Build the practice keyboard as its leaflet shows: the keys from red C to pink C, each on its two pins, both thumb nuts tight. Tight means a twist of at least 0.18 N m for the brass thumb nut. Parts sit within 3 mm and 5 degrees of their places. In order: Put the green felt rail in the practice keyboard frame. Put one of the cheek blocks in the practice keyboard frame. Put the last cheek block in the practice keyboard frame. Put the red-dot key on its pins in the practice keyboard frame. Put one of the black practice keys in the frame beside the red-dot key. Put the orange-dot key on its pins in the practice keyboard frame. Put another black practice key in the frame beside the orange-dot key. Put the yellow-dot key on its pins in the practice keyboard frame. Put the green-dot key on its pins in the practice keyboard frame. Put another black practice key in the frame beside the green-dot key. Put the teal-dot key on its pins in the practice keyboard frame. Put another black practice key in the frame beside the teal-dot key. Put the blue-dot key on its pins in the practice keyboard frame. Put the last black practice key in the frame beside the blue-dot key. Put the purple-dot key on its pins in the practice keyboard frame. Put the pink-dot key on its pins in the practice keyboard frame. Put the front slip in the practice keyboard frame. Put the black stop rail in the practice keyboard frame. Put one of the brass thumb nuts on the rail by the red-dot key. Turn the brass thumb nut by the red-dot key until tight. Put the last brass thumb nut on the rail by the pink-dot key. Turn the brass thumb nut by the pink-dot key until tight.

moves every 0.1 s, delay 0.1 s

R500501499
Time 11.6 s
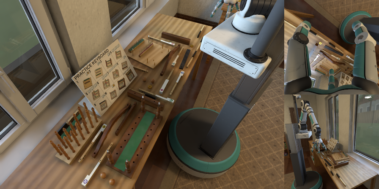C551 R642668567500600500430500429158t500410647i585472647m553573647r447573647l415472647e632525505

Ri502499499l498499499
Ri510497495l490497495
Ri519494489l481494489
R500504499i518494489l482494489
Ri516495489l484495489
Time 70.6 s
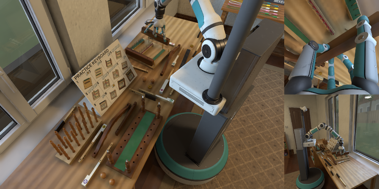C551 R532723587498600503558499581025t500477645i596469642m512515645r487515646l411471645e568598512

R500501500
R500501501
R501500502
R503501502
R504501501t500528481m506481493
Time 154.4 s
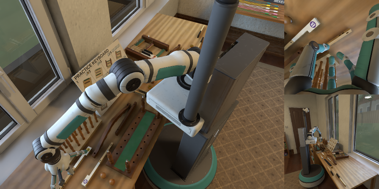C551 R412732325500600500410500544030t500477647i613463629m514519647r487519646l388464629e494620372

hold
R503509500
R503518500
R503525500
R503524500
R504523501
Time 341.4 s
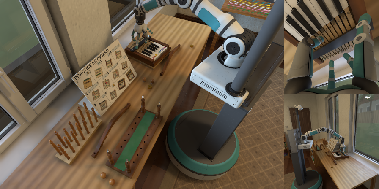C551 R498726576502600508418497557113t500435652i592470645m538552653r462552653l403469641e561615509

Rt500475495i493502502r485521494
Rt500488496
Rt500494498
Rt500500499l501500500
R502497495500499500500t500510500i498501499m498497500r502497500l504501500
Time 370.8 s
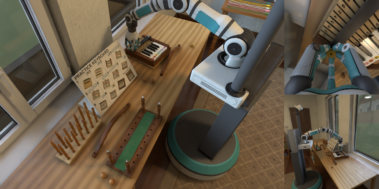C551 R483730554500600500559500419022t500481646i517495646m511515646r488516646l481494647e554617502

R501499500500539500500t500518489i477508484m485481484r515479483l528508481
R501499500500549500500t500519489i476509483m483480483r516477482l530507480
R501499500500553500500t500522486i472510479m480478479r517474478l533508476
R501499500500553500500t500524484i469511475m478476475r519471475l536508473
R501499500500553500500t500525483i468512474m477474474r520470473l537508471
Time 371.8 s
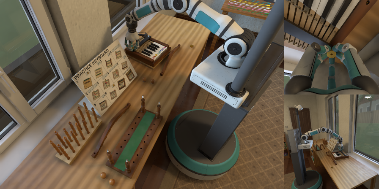C551 R483730554500600500407500462021t500483645i516495645m512514645r489516645l482495646e554617501

R501499501500554500500
R501499501500554500500
R501499502500553500500r519470473l537507471
R501499502500553500500
R501499502500554500500m475476474
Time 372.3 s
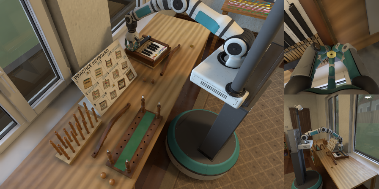C551 R483730553500600500418501557021t500483645i516495645m512514645r489516645l482494646e554617501

R502499502500554500500
R502499502500553501500
R502499502500553501500
R503499502500554500500
R503499501500554500500
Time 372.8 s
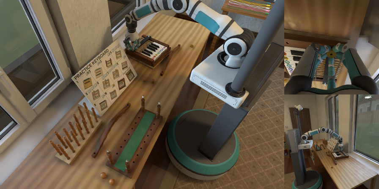C551 R483730554499600499504501600021t500482645i516495645m511514645r487515645l482493646e554617501

R503499501500553500500m477475474r522472473l537510471
R503499501500553500500
R503499501500554500500
R503499501500554500500
R503499500500553499500
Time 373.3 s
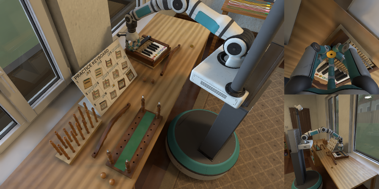C551 R483730554499600500586501551021t500482645i516495645m511514645r488515645l482494646e554617502

R503499500500553499500
R503499500500550500500t500515492i481506488m486485488r513483488l523506487
R503499500500543500500t500501499i498501499m498498499r501498499l503501499
R502499499500524500500t500499500i501500500m500501500r500501500l500500499
R502499499500495500500m500501500l500500499
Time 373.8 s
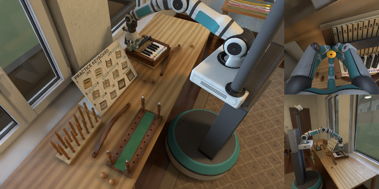C551 R483730554500600500596500471022t500482646i516495646m511515645r487516646l481493647e554617502

R501500499500470500500t500500499i500501499r500500499l500500499
R501500500500455500500t500500499i500500499m500501499r500500499
R502500500500449500500t500497499i502499499m502503499r498503499l497499499
R502500500500447500500i502498499m503503499r498503500
R501501500500447501500m502502500r499502501l497499500
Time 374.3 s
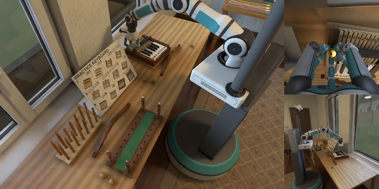C551 R483730554500600500595500532029t500478646i520495645m512518645r486518645l478492646e554617502

R501501500500447501500m501500500r500500501l499500500
R502500500500447500500i502499500l499500500
R501500500500447500500t500499501i502499501m500501501r501500500l499500500
R501500500500447500500i502499501m501501501r500501500
R501500500500447500500t500499501i502499501m501502501
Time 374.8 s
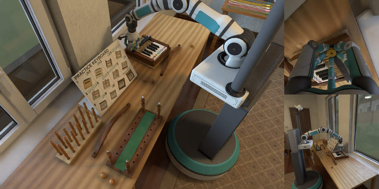C551 R483730554500600500524500597032t500476646i522493645m514519645r485519646l476492646e554617502

R501500500500447501500
R501501500500447501500
R502500500500447500500t500499500
R502500500500447500500
R501500500500447500500
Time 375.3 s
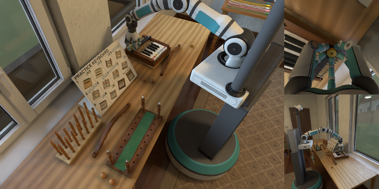C551 R483730554500600499432500573034t500475646i524492646m515520646r485520646l476492646e554617502

R501500500500447500500
R501500499500447500500
R501500500500447500500
R501500500500447501500
R501501500500447501500
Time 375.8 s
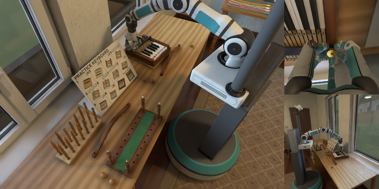C551 R483730554500600499401500483034t500474646i524492646m515520646r485520646l476492646e554617502

R501500500500447500500
R501500500500447500500
R501500500500447500500
R502501500500447501500
R502500500500447501500
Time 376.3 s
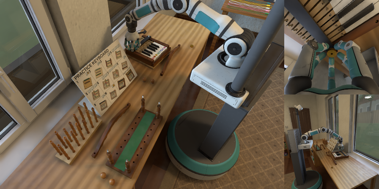C551 R483730554501600499451500413034t500474646i524492646m515520646r485520646l476492646e554617502

R501500500500447501500
R501500500501449500500t500501500i500500501l501501500
R501500500501455500500t500505500i496501500m498497500r503497500l504502500
R501500500500464500500i496501500
R501500500500479501500t500505500i495502500l504501500
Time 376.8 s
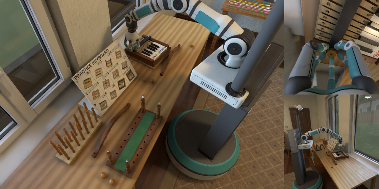C551 R483730554500600500548500412031t500477647i523493647m514519646r486519646l478493646e554617501

Rt500505500i496501500m498497500r502496500l504501500
R502500500500499500500i496502500m498497500r502496500l504501500
Rt500500499i496501500r499500500l500500501
Rt500506497i493502496m496495497r505494496l507503496
R502501500500503500500t500516491i480507487m488484488r513483487l521507487
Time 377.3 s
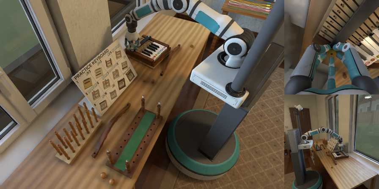C551 R483730554500600500558500419025t500480647i519494647m512517647r487517647l480493647e554617501

R501501500500515500500t500520489i476508483m486480484r516478483l526509482
R501500499500529500500t500520488i474509482m485478483r517476482l528509481
R502500499500541500500i476509483m485479484r515477483l526509483
R502500499500549500500t500521487i473511480m483477481r516474480l528509480
R501500499500552500500t500524484i470512476m481475477r518472476l531510476
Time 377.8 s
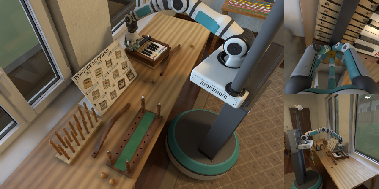C551 R483730554500600500514500401021t500482646i516493646m511515645r490516646l482494646e554617501

R501500500499553500500t500526482i467513473m480473474r520469473l534511473
R501499500499553500500
R501499500500553500500r519469473l533512473
R501499500500553500500m480472475
R501499500500553500500
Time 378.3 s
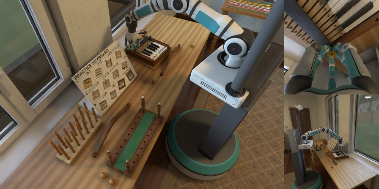C551 R483731554500600500425500434021t500483646i516493645m511515645r490516646l483494645e554617502

R501499500500553500500
R501499500500553500500
R501499500500553500500
R501499500500553500500i468514473
R501499501500553500500
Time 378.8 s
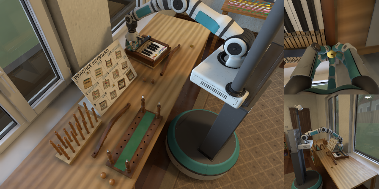C551 R483731554500600499404500526021t500483646i516493645m511515645r490516646l483494645e554617501

R501499501500554500500
R501499501500554500500
R501500501500553500500
R501500501500553500500i468515473r518468473
R502499501500553500500
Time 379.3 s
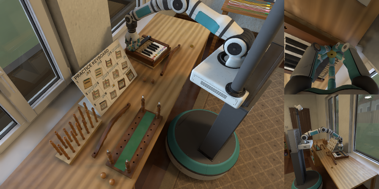C551 R483731553500600499470501595021t500483646i516494645m511515645r490516646l483494645e554617501

R502499501500553500500
R502500501500553500500
R502499501500553500500
R502499501500553500500
R502499501500554500500
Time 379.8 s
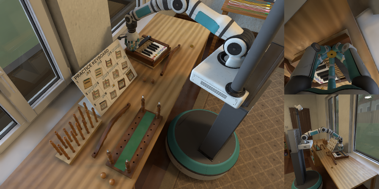C551 R483731554500600499563501578021t500483646i516494645m511515645r490516646l483494645e554617502

R503499500500554500500
R503500500500553500500i468516473r516467473l533510474
R503499501500553500500t500524483i469516473m478475476r515467473l532508475
R503499501500543499500t500512493i484509490m487488490r506482490l517503490
R501500499500486500500t500501500i501502500m498502500r497499500l500497500
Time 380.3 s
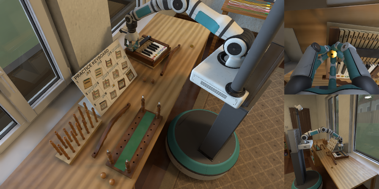C551 R483731554499600500600501492021t500483645i513488645m515511644r495519645l482500645e554617502

Rt500499500i503502501m499503501r497499500l500497500
Ri503503500m498503500r497499500l501497500
R502501499500498500500t500500499i502502500m499501500r498499500l501498499
Rt500499499m499502499l500498499
Rt500496500i504501500m501504500r496501500l497497500
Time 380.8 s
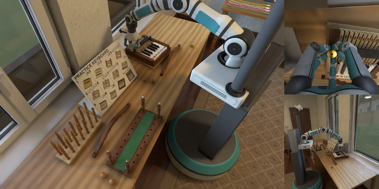C551 R483731554499600500599501512026t500480646i518490646m515515646r491520646l480496645e554617501

R502501500500499500500t500496500l497498500
R502501501500498499500t500498500i504500499m501503500r497502499l498499500
R502501501500497499500t500499500i502500500m500501500r499501500
R502500501500497500500t500499500i502500500m499501500r499500500l499499500
R501500500500490500500i502501501m499501501r498500501l498498501
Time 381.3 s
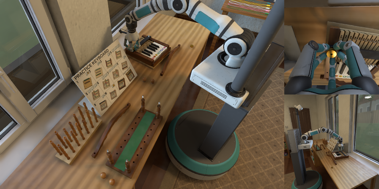C551 R483731554500600500599500516033t500476646i522491646m516519645r488521646l478494645e554617502

R501500500500479500500t500498501
R501500500500467501500m499501501
R501500500500457501500r499500501l499499501
R501500500500456500500t500504500i497502500m498498500r501497500l502500500
R501501500500463500500t500506500i496502500m497496500r502496500l504501500
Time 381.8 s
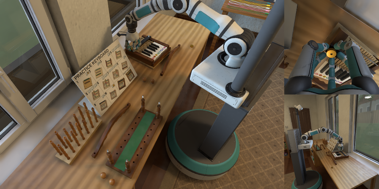C551 R483731554500600500571500571034t500475647i523492646m515520647r486521647l476492646e554617501

R502501500500476500500r503495500
R502500500500489500500t500505500i496502500m497496500r503496500l504501500
Rt500501499i496502500m497496500r503496500l504501500
Ri496501500m500499500l504501500
Rt500508496i492502496m495493496r505493496l507502496
Rt500519490i479507486m487482486r513482486l520507487
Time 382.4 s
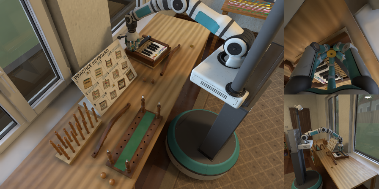C551 R483731554500600500553500585025t500479647i519494647m512516647r489516647l481493647e554617501

Rt500527484i468511475m480473475r519473475l531510476
Rt500527483i466511473m480471474r520472473l532510475
Rt500527482m480471473r521471473l533509475
Rt500527482i466511473m481470473r521471473l533509475
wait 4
R501498500
Ri466512473l533508475
hold
hold
R501498500500504500500
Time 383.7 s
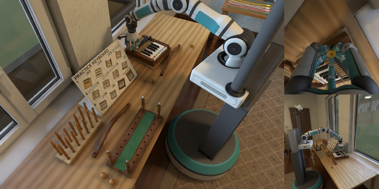C551 R483731554500600500554500584020t500481646i518494646m510515645r490514646l482495645e554617502

R502498500500508500500
R501498500500510500500
R501498500500510500500l533506475
R501498500500510500500i467514473r519470473l534504475
R501498500501511501500
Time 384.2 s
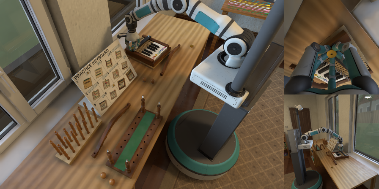C551 R483731554500600499566500576020t500481646i517492646m512514645r492515646l482497645e554617502

R501498501501511501500i467517472r516469473l534503475
R501498501500510500500
R500498501500508500500i468519472m476473473l534502475
R501498501500506500500m475474473r514467473
R501498501500505500500
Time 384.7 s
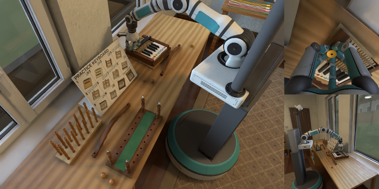C551 R483731554500600500577500563020t500482646i517490646m514513645r494516645l484494645e554617501

R501500500500499500500i468521472r512466473l532505476
hold
hold
Ri469521471m475474473
Rt501527482i469522471r512465472
R502500500500499500500t500516491i480513486m485484487r508479486l519504488
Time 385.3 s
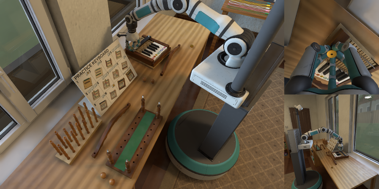C551 R483731554500600500576500565020t500482646i517491646m513513645r493516646l484493645e554617502

R502500500500497500500t500501499i498501499m499498499r501498499l502500499
R502500500500497500500t500499500i500499500m501500500r500501500l499500500
R502500500500498500500
Rt500500499i500500499m500500499
Rt500500499i500500499m500500499r500500499l500500499
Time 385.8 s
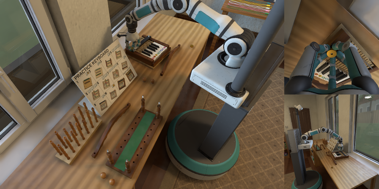C551 R483731554500600500573500568025t500479647i519490646m515515646r492518646l481493645e554617502

R501496500t500496499i503499499m502503499r497503499l497499499
R501487500t500493500i507500500m503507500r493506500l492498500
R507481502500499500500i508501500r493505500l491498501
R520480505500496500500i505502501m501505501r495503501l494499502
R535485510500491500500t500499500r497500501l498500501
R549493514500484500500m499501501l500501501
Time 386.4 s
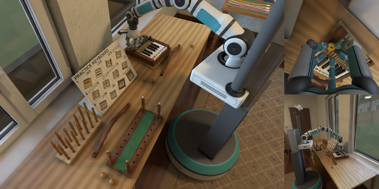C551 R489723555500600500570500571039t500472646i527491646m517521646r485523646l473491646e559607502

R558500517500478500500
R561503518500473500500
R561504518500469500500
R561504518500465500500
R561504518500463500500
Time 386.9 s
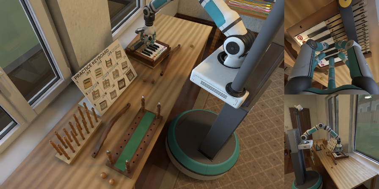C551 R519723564499600500529500596039t500472646i527491647m516522647r484522647l473492647e574595507

R561504518500461499500
R560504518501460499500
R559505518500460500500
R559504518500460500500
R560504518501461499500
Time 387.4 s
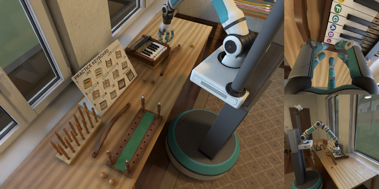C551 R549725573499600500465500594039t500472646i527491647m516522647r484522647l474492647e586591512

R560503518501462499500
R560503517500464499500
R560505516500467500500
R559506516500470500500
R556507515501475499500
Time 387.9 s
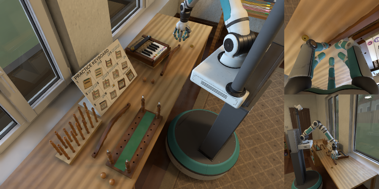C551 R584727584499600499411499545039t500472646i527491647m516522647r484522647l474492647e605590519

R548509513501482499500
R537512510500488499500
R524513507500493499500
R514511504
R506506501
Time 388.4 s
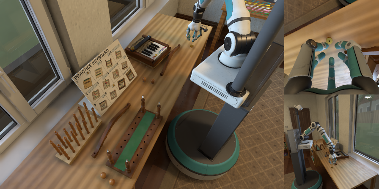C551 R604732590500600499402500521039t500472646i527491647m516522647r484522647l474492647e613594523

hold
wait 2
R500501499
hold
R499502498
hold
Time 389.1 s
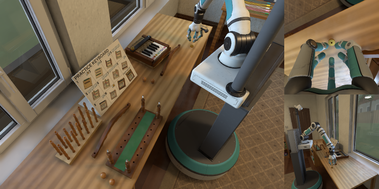C551 R605734590500600500402500521039t500472646i527491647m516522647r484522647l474492647e613595524

hold
R500501499
hold
R500501499500499500500
R501502499500496500500
R502505498500493500500
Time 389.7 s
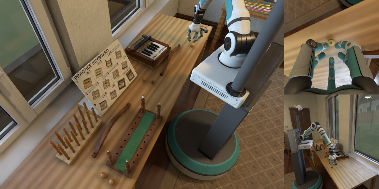C551 R605734590500600499402500520039t500472646i527491647m516522647r484522647l474492647e613595524

R503510497500492501500
R503514497500492501500
R502518498501494500500
R501522499501496500500
R500523499
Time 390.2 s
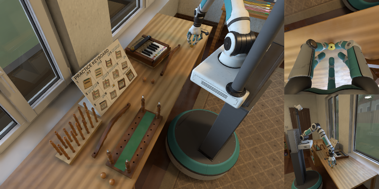C551 R606741589500600500400500507039t500472646i527491647m516522647r484522647l474492647e613598526

R500520500t500501500i498500500m499498500r501499500l502500500
R500514500t500504500i495502500m497496500r503496500l505501500
R500510498t500508500i492503500m495493500r505493500l508503500
R501505499t500510500i490503500m496496500l505502500
R501503499t500504501i495502500m496495500l505502500
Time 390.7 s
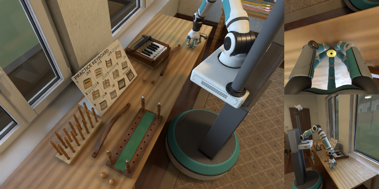C551 R606750589499600500400499506029t500477646i522493647m513518647r487518647l479493647e613605530

Rt500500501m498498499
Rt500509494i486504491m490486491r509487491l515505491
Rt500520487i473508481m483476480r517476480l528509481
Rt500525483i467511473m479471473r521471473l534511473
Rt500525483i467511473m478472473r522471473l535510472
R500498499
